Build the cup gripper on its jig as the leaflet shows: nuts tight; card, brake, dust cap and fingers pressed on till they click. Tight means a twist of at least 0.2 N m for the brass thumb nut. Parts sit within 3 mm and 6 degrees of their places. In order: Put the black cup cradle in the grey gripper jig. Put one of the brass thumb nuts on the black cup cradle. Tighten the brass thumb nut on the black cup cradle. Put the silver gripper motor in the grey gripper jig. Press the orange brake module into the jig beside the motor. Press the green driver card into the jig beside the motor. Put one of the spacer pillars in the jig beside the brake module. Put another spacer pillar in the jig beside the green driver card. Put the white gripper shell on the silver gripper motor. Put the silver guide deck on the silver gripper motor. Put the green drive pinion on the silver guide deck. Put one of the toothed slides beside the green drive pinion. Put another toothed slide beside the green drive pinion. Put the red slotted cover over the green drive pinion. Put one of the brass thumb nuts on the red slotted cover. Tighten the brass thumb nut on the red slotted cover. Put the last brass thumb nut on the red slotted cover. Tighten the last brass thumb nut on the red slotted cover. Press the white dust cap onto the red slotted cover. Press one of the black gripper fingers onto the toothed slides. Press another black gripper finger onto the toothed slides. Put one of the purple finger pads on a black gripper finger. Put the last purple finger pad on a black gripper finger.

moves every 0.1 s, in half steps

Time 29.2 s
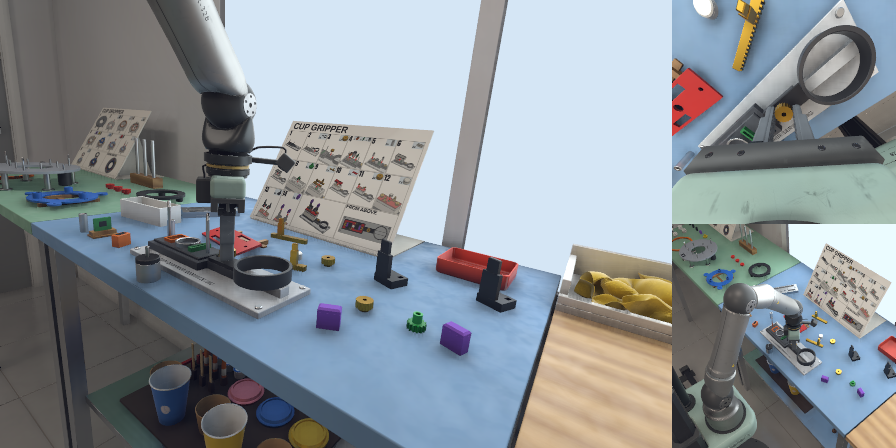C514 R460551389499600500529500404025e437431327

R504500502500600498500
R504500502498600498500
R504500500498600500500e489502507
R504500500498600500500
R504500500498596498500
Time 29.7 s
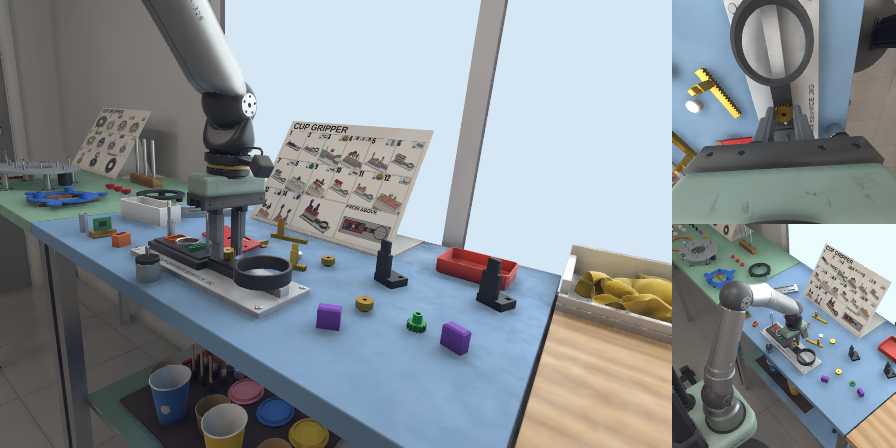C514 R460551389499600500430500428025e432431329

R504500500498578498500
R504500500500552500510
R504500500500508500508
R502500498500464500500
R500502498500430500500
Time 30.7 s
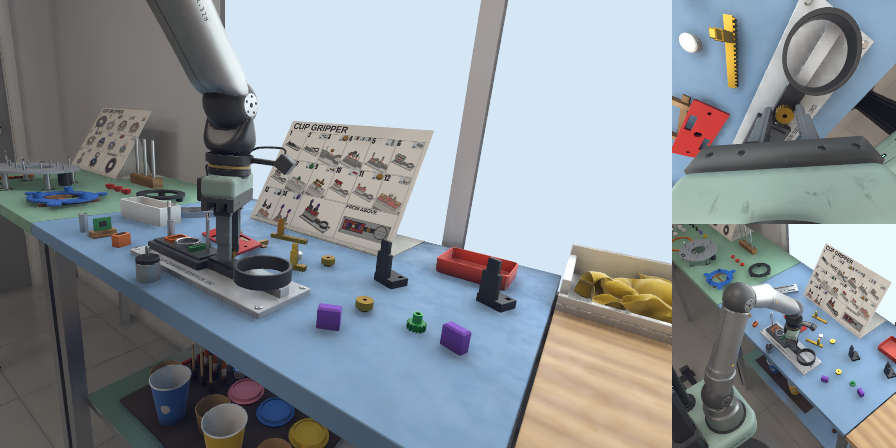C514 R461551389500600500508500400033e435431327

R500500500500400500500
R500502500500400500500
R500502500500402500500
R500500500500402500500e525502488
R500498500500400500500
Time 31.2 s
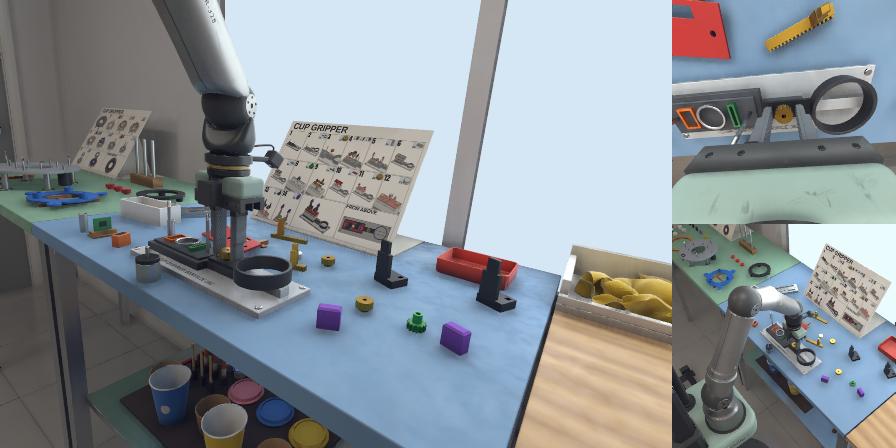C514 R461551389500600500586500450033e441432325

R500500500500400502500
R498500500500400502500
R500500500502400500500
R500500500502400500500
R500500500500402500500
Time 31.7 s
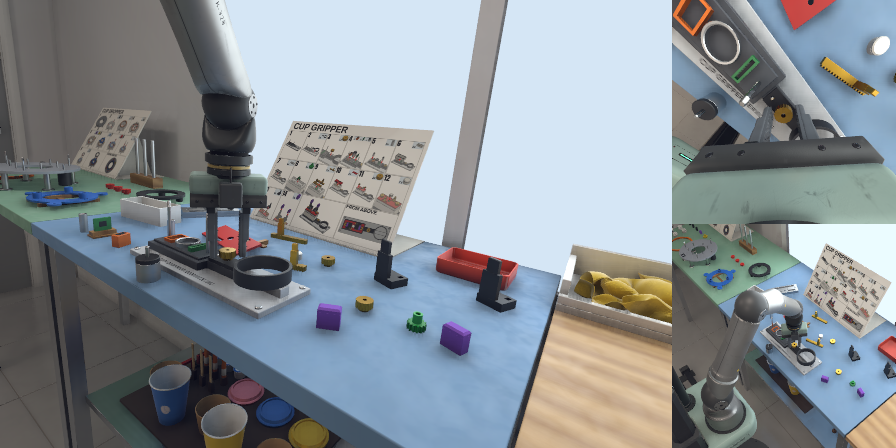C514 R460551389500600500590500543033e447433322

R500500500500400500500
R500500500500400500500
R500500500500402500500
R500500500500402500500e535510487
R500500500500400500500
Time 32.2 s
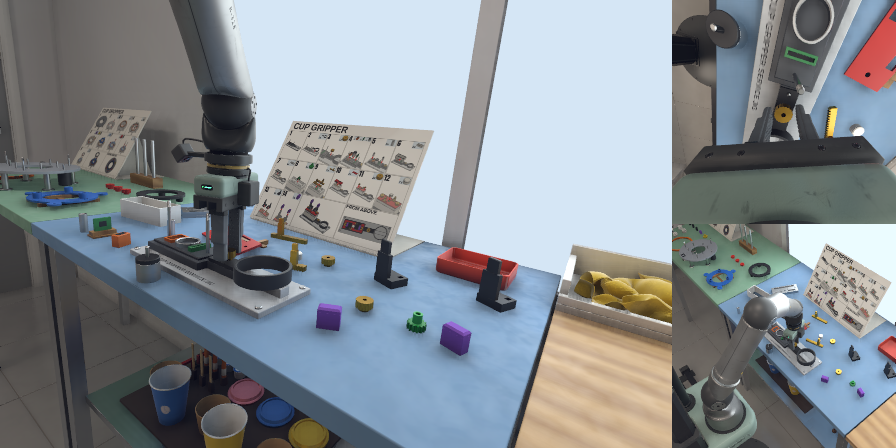C514 R460551389500600499516501599033e455435319

R502502500502404500500
R500500500502422500500
R500500500500446500500
R500500500500472500500
hold
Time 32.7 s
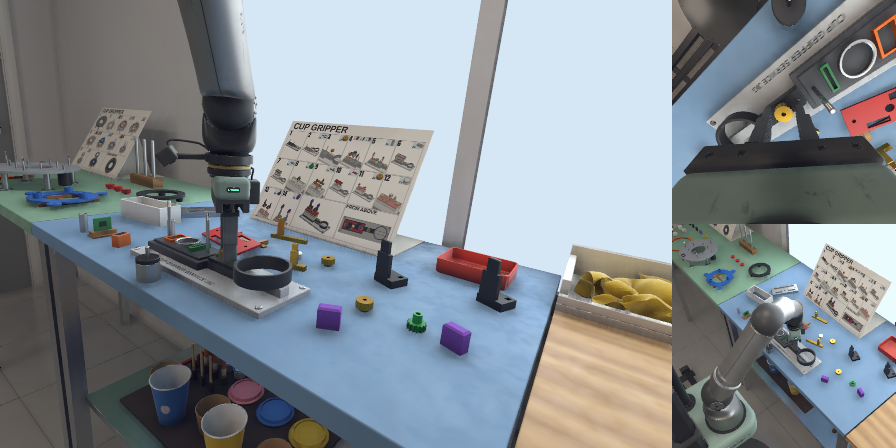C514 R461551389500600500463500593033e461437317

R500500500500498500500
hold
hold
R500500500500522500467
R500500500500548500500
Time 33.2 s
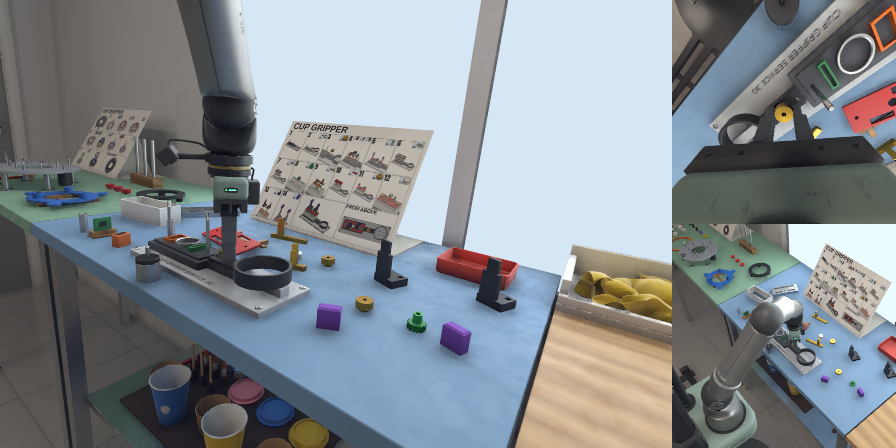C514 R461551389500600500473500596024e461437317

R498500500500572500500
R498500500500590500500
R498500502500598500500
R500500502500600500500
R500500502500600500500
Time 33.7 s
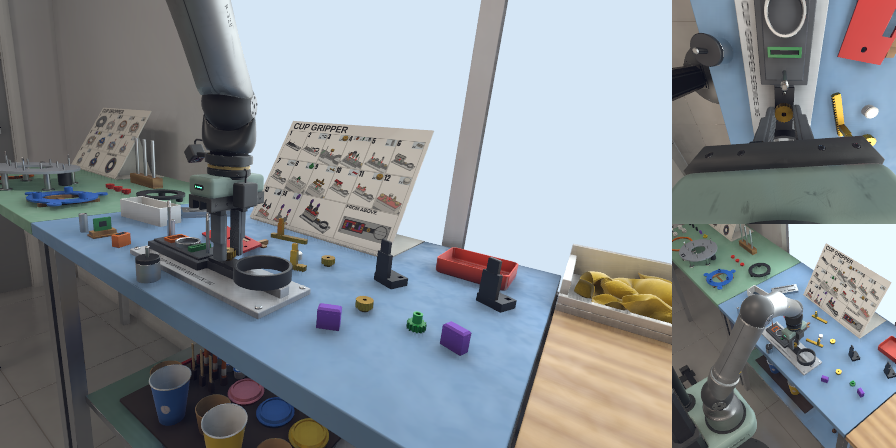C514 R461551389500600500550500587024e452434320

R500500502498600500500
R500500504498600500500
R500500504500600500500
R500500504500600500500
R502500504500600500500
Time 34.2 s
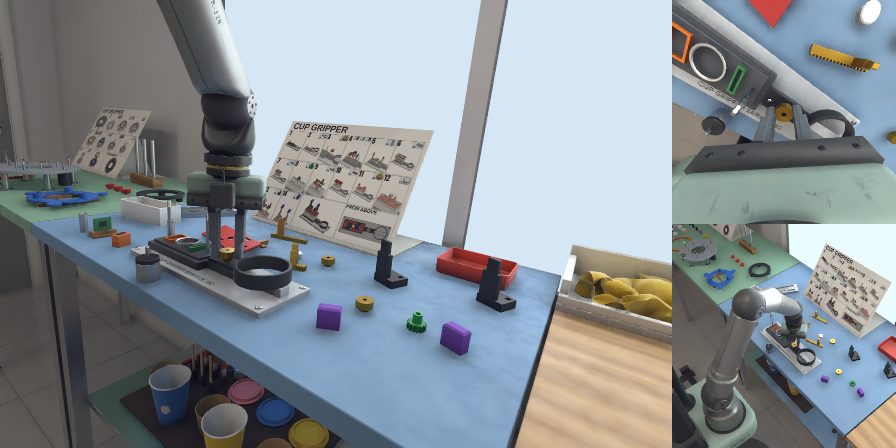C514 R460551388500600499600500498024e445432323

R502500504500598500500
R502500504500600500500
R502500504500600498500
R504500504500600498500e487500507
R504500504500600498500
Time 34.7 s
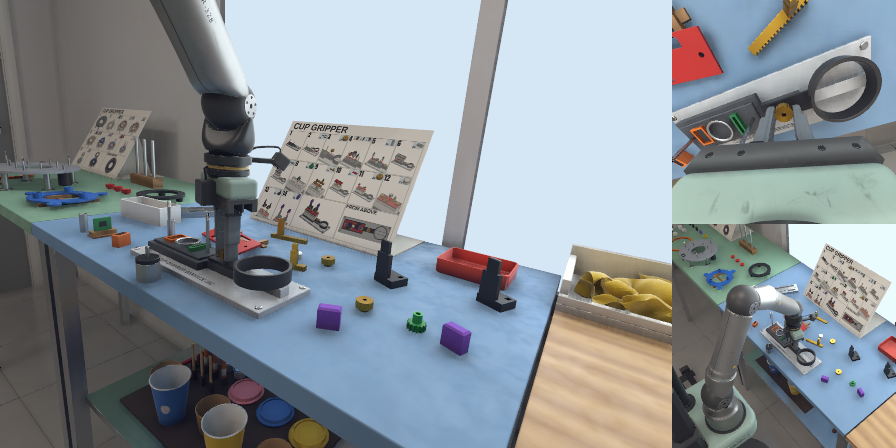C514 R460551388499600500555500417024e440431326

R504500504500600498500
R504500502500600498500
R504500502500600498500
R504500502500600498500
R504500500498598498500
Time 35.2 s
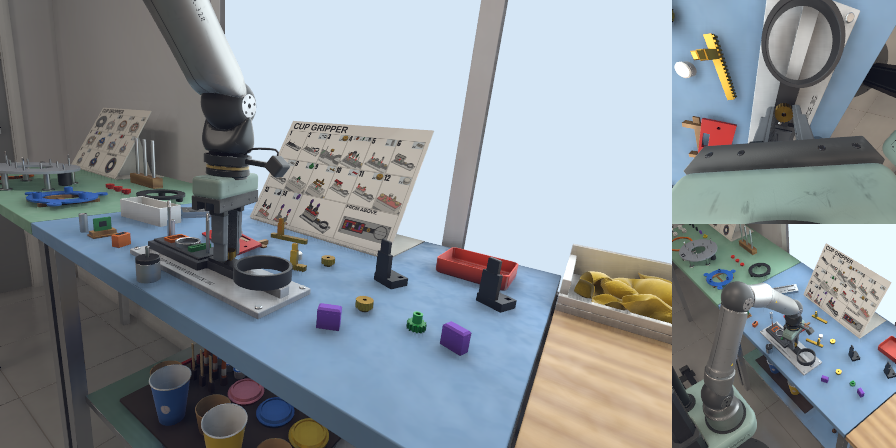C514 R460551389499600500472500404024e434431328

R504500500498600500500
R504500500498598500500
R504500500498578500500
R504500498498552500510
R504500498498508500508
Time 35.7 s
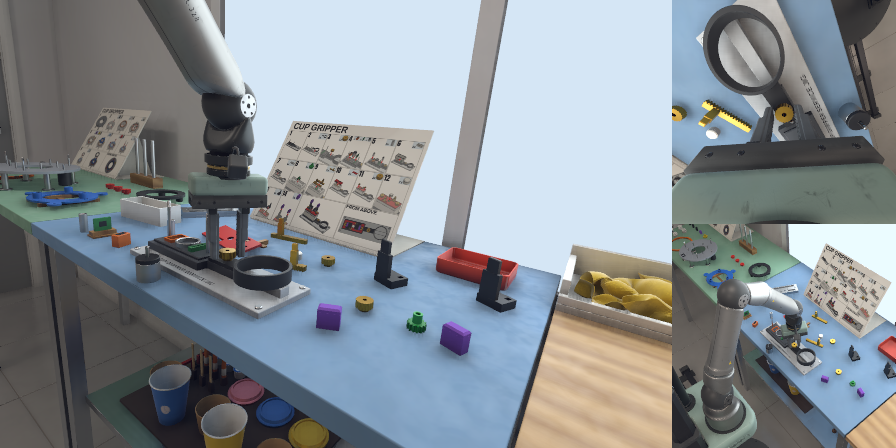C514 R460551389499600500412500452034e430431330

R502500498500464500500
R500502500500430500500
R500500500500410500500
R500500500500402500500
R500500500500400500500
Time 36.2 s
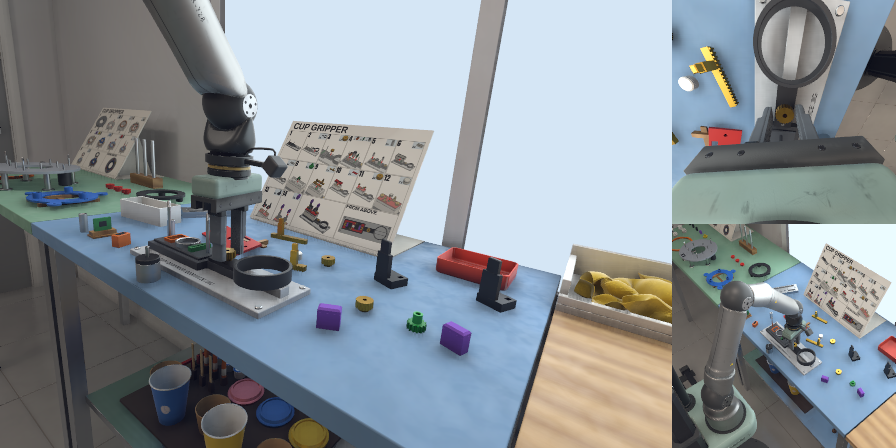C514 R460551389500600500469500405032e433431329

R500500500500400500500
R500500500500400500500
R500500498500400500500
R500500500500400500500e525502488
R500500500500402500500
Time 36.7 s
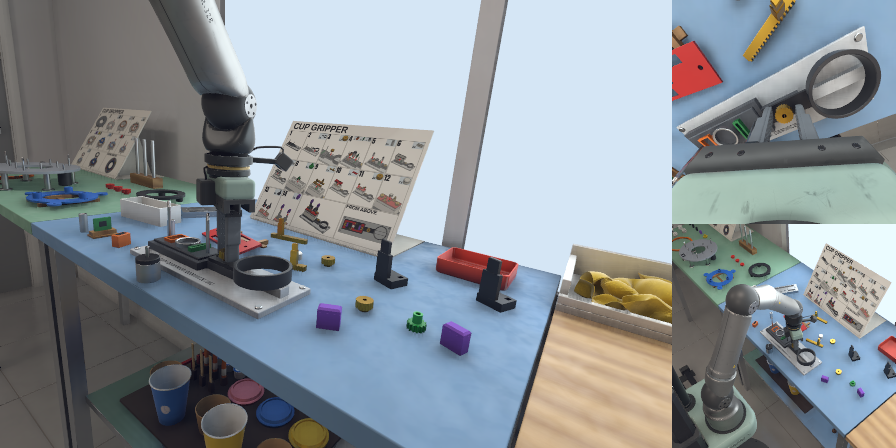C514 R460551389500600500554500416032e439431326

R500500500500402500500
R500500500500400500500
R500500500500400502500
R500500500500400502500
R500500500502402500500
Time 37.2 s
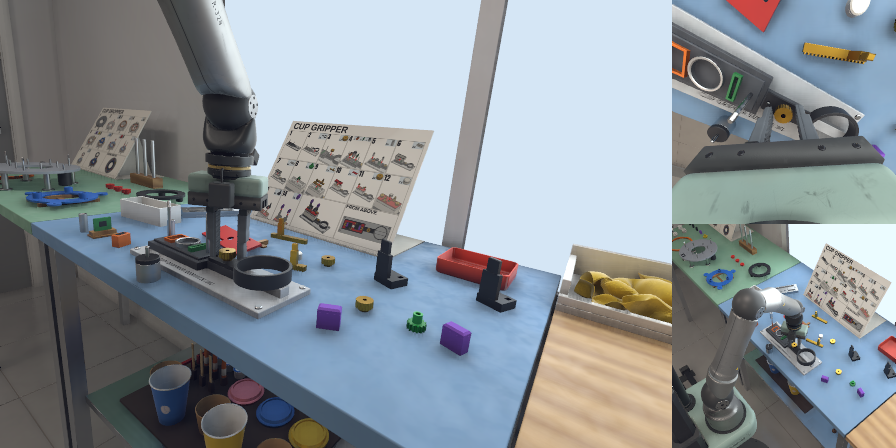C514 R461551389500600500600500506032e445432324

R500500500502400500500
R500500500500400500500
R500500500500402500500
R500500500500400500500
R500500500500400500500e533510487
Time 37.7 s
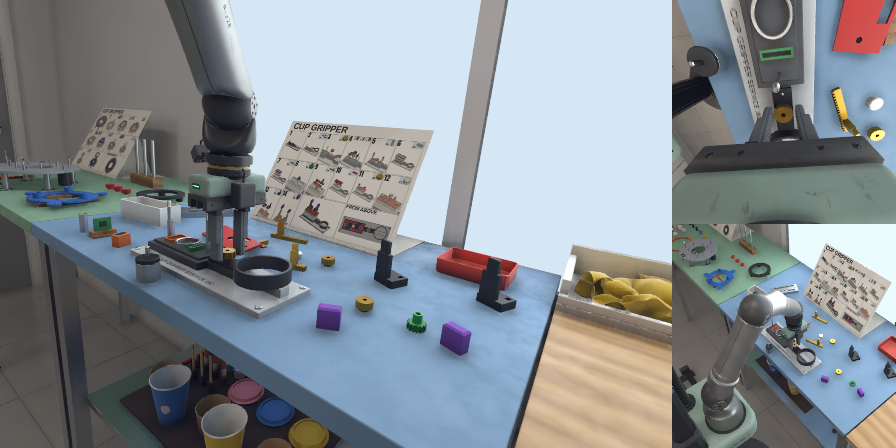C514 R460551389500600500560500580032e451434321

R500500500500402500500
R500500500500402500500
R500500502502404500500
R500500500502422500500
R500500498500444500500
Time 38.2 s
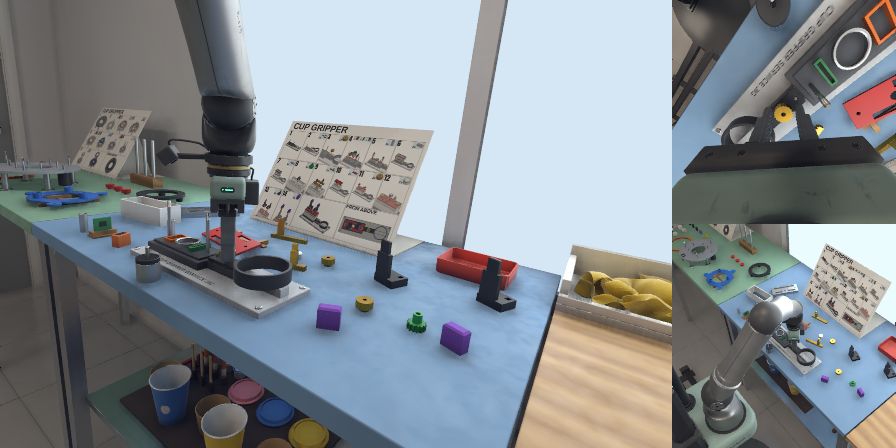C514 R460551389500600500470500595032e460437317

R500500500500470500500
hold
hold
R500500500500522500468
R500500500500548500500
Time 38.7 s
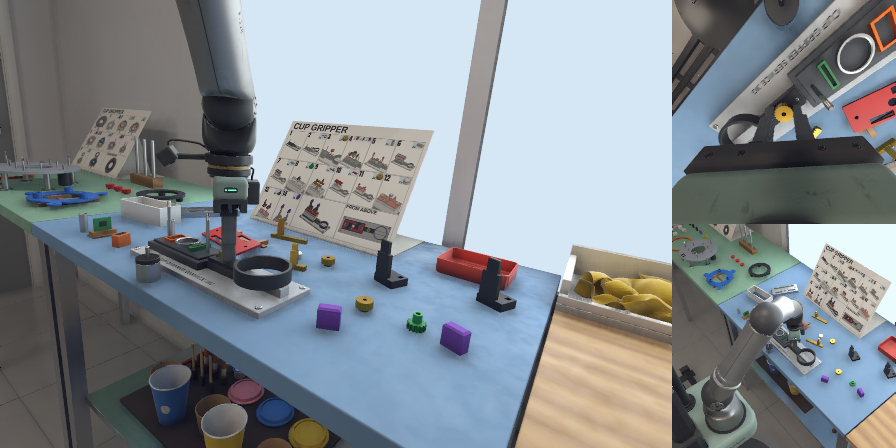C514 R461551389500600500474500596025e460437317

R498500500500572500500
R500500500500590500500
R500500502500598500500
R500500502500600500500
R500500502500600500500
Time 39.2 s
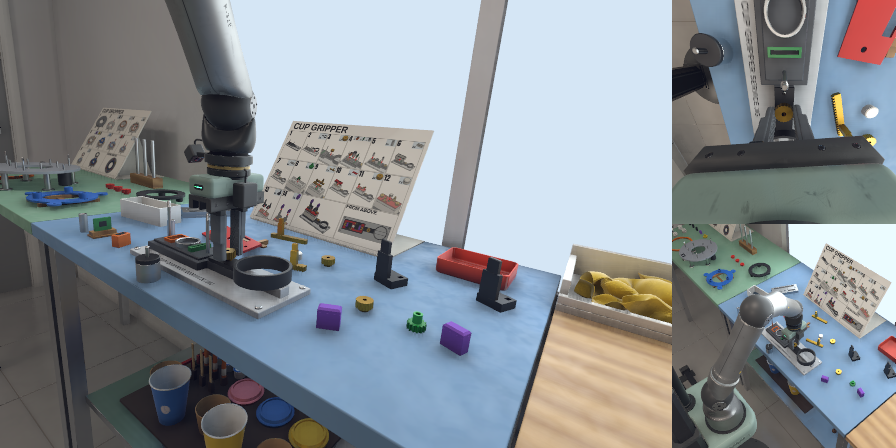C514 R461551389500600500550500587025e452434320

R500500502498600500500
R500500504498600500500
R500500504500600500500
R500500504502600500500
R502500504500600500500
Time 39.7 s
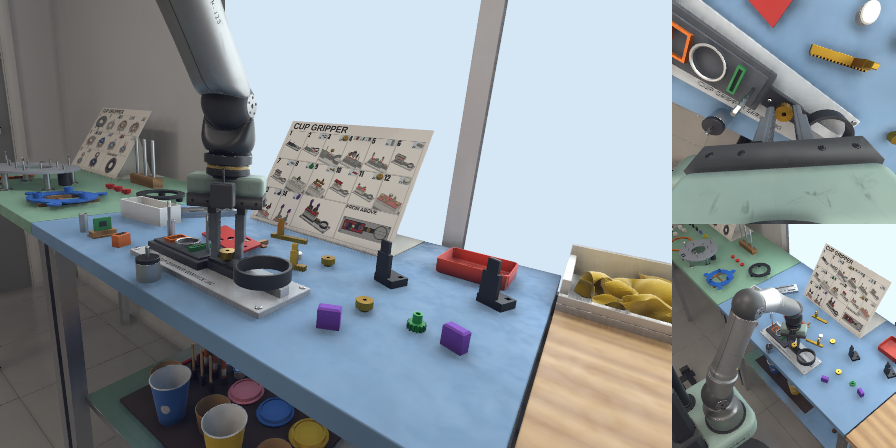C514 R460551388500600499600500508025e444432323

R502500504500600500500
R502500504502600500500e485498507
R502500504502600498500
R504500504500598498500
R504500504500600498500
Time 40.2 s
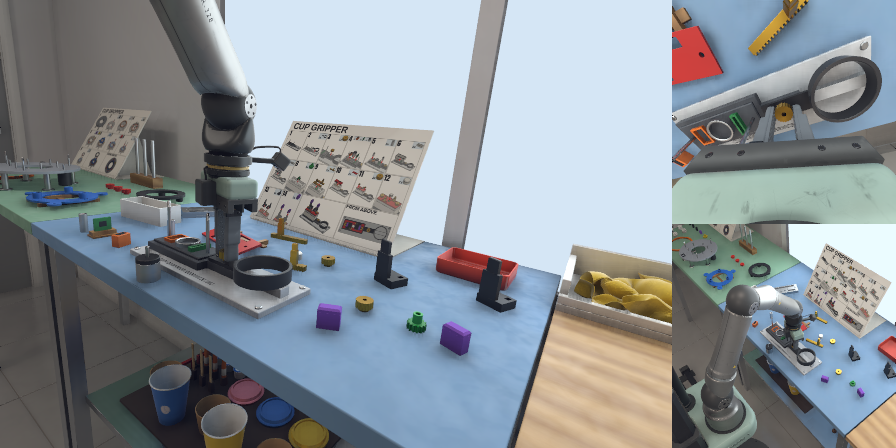C514 R460551388499600500563500422025e439431326

R504500502500600498500
R504500502500600498500
R504500502500600498500
R504500502498600498500
R504500500498600500500
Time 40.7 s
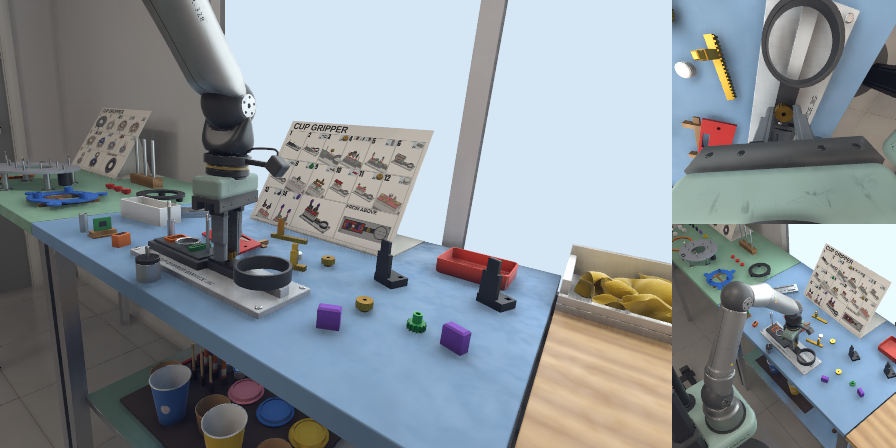C514 R460551389499600500462500407025e434431328

R504500500500600500500
R504500500498596500500
R504500500498578500500
R504500500498552500510
R504500498500508500508
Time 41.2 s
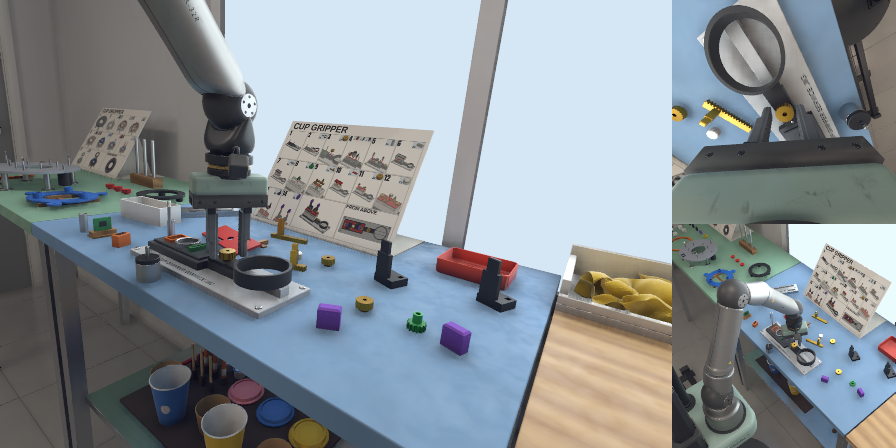C514 R460551389499600500412500452035e430431330

R500502498500464500500
R500500498500430500500
R500500500500410500500e523500490
R500500500500402500500
R500500500500400500500
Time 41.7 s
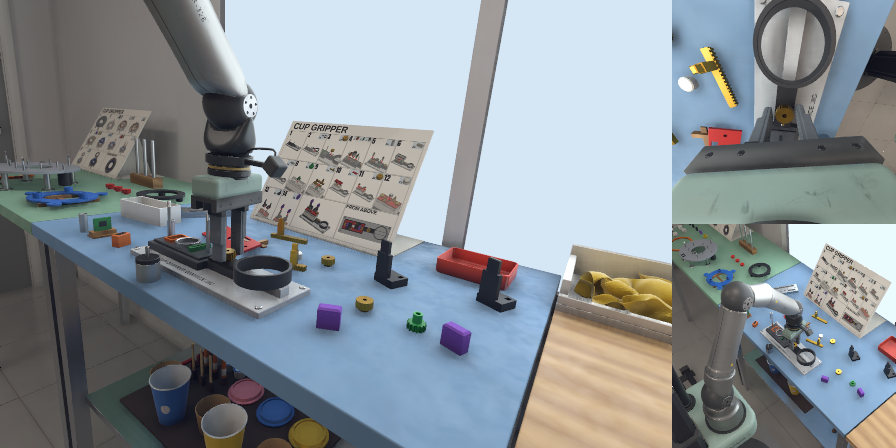C514 R461551389500600500469500405033e434431328

R500500500500400500500
R500500500500400500500
R500500500500400500500
R500500500500402500500
R500500500500400500500
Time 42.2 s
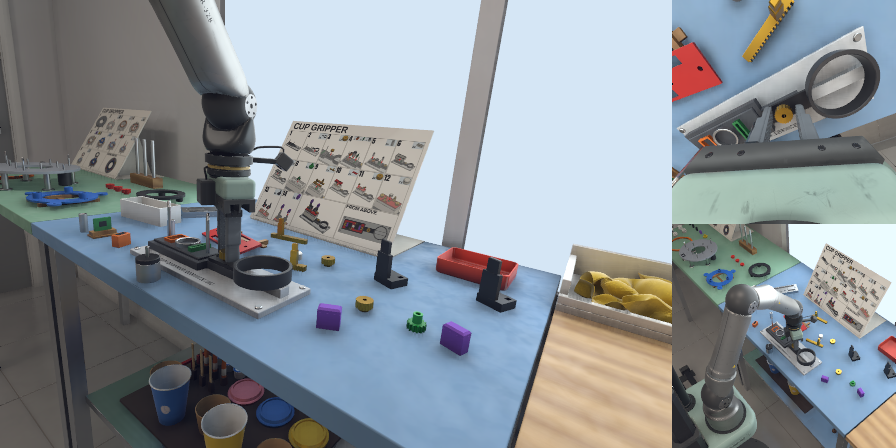C514 R461551389500600500561500421033e438431326

R500500500500400502500
R500500500500400502500
R500500500502400500500
R500500500502400500500
R500500500500402500500e529506490
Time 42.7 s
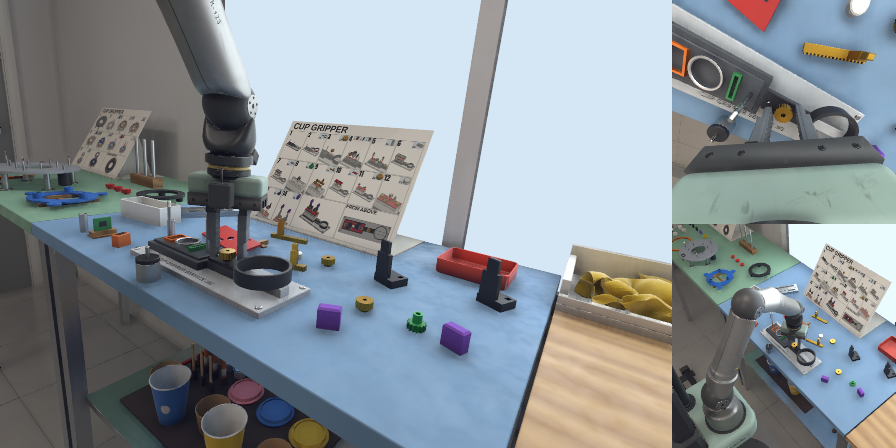C514 R460551389500600500600500506033e444432324

R500500502500402500500
R500500500500402500500
R500500500500400500500
R500502500500400500500
R500500500502400500500
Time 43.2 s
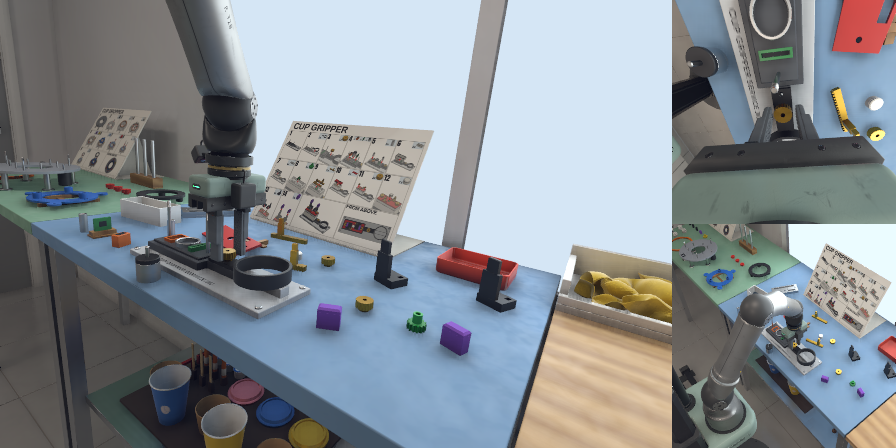C514 R460551389500600500552500585033e452434321

R500500500502400500500
R500500500500400500500
R500500500500404500500
R500500500500422500500
R500500500500446500500
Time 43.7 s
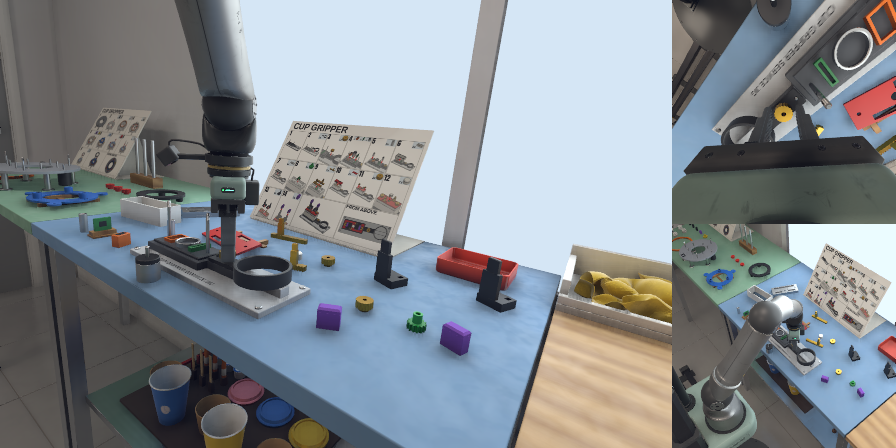C514 R461551389500600500470500595033e459437318

R500500500500472500500
hold
hold
hold
R500500500500520500467
R500500500500544500500
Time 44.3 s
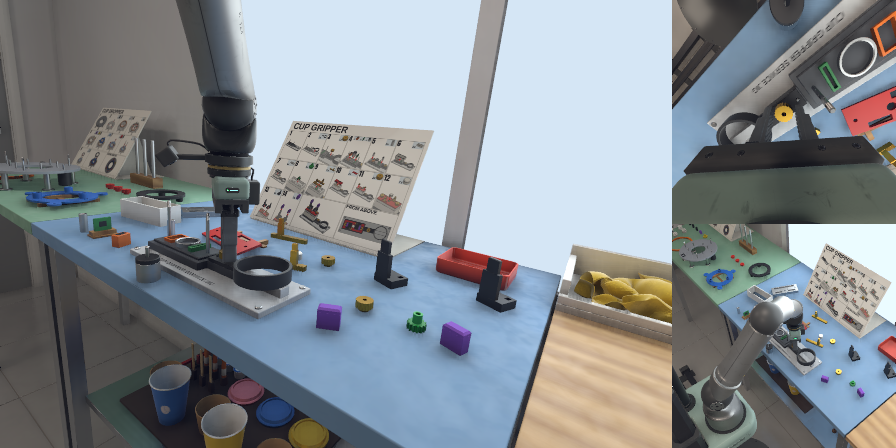C514 R461551389500600500469500595025e460437318

R500500500500570500500
R498500500500588500500e477492508
R498500502500596500500
R500500502500598500500
R500500502500596500500
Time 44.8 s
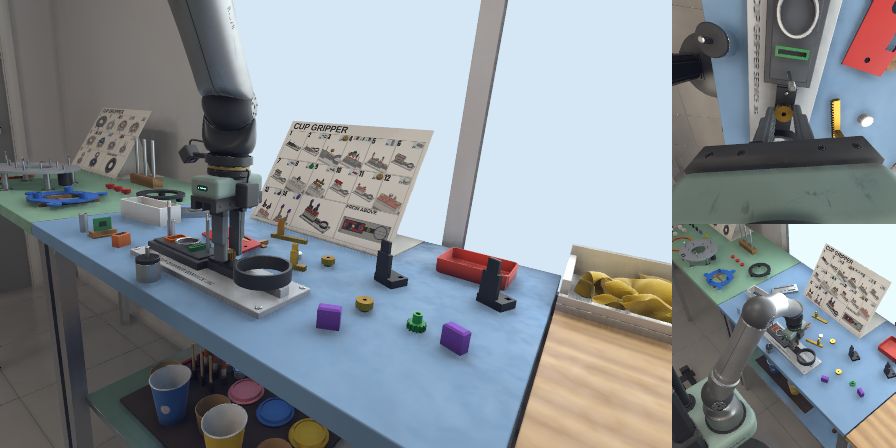C514 R461551389500600500548500588025e453434320

R500500502500596500500
R500500504498598500500
R500500504498592500500
R500500504500568500500
R502500504502544500500
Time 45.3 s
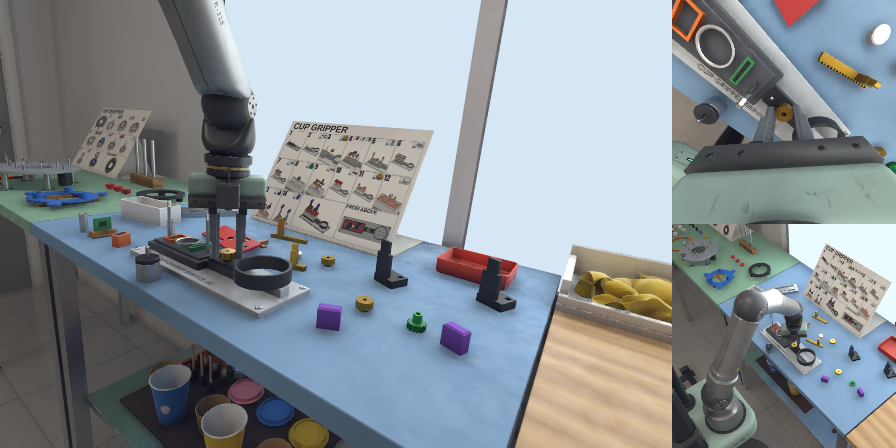C514 R460551388500600499597500522025e446433323

R502500504502534500500
R502500504500532500500
R502500504500532500500
R502500504502536500500
R502500504502558500500
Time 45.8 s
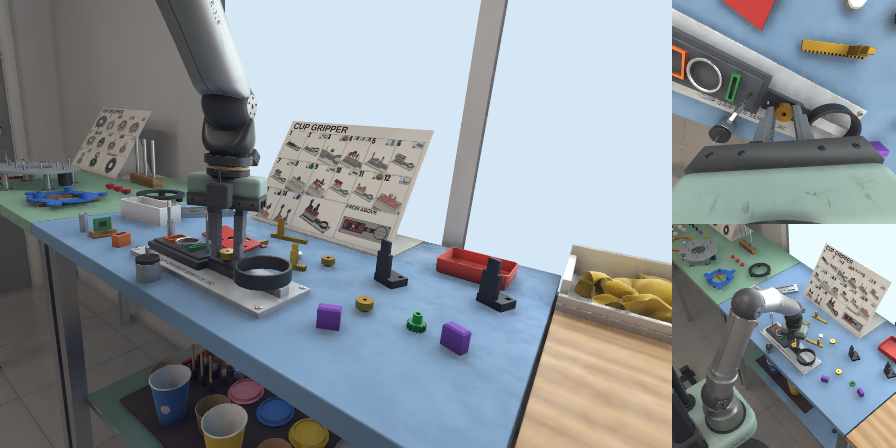C514 R460551388500600500599500488025e444432324

R502500504500578500500
R502500504500568500500
R504500504500544498500
R504500504500534498500
R504500504502532498500
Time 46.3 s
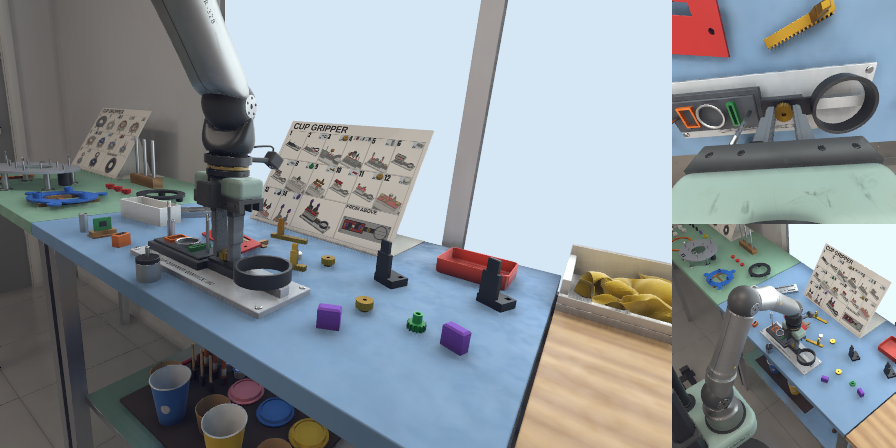C514 R460551388499600499579500438025e440432325

R504500504502532498500
R504500504500536500500
R504500504500558500500
R504502502500580498500
R504502502500566498500
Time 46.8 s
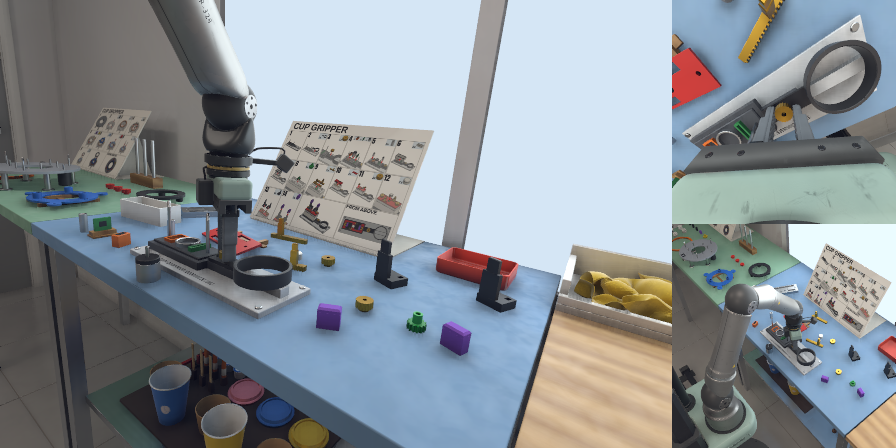C514 R460551389499600500539500408025e437431327

R504502502500544498500
R504500502500534498500
R504500502500532498500
R502500502500532498500
R502500502500532500500
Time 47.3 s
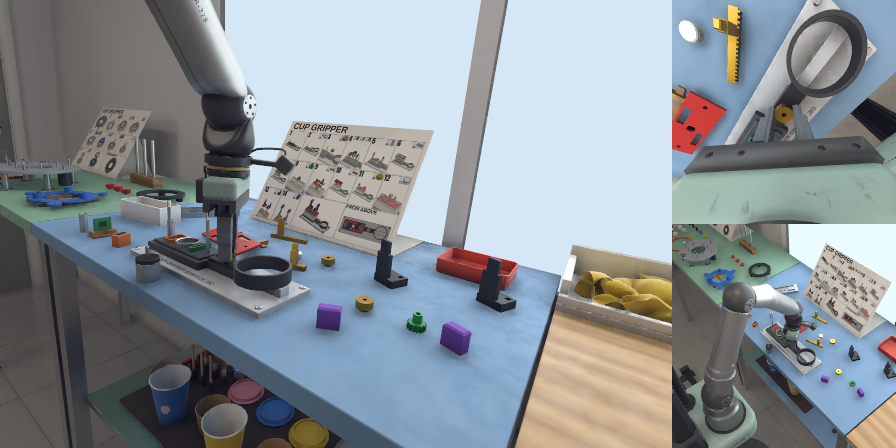C514 R460551389500600500503500400024e435431328

R502500502500526500500
R500500500500498500500
hold
hold
hold
hold
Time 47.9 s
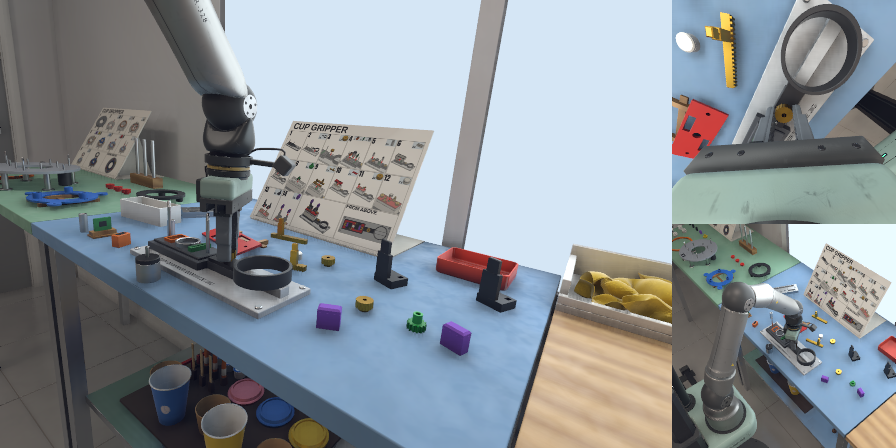C514 R460551389499600500497500400024e435431328

R500500500500524500500
R500500500500552500500
R500500500500564500500
R500500500500564500500
R500500500498560500500
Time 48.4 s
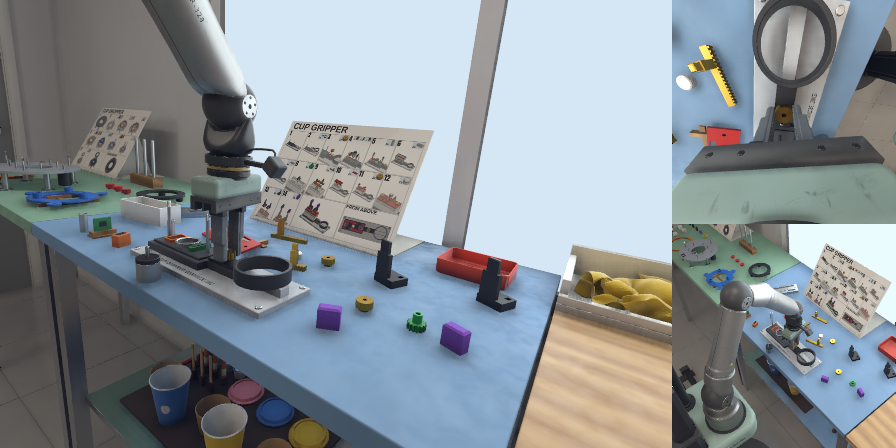C514 R460551389499600500456500410024e433431329

R500500500498556500500
R500500500500548500500
R500500500500538500500
R500500500500526500500
R500500500500516500500
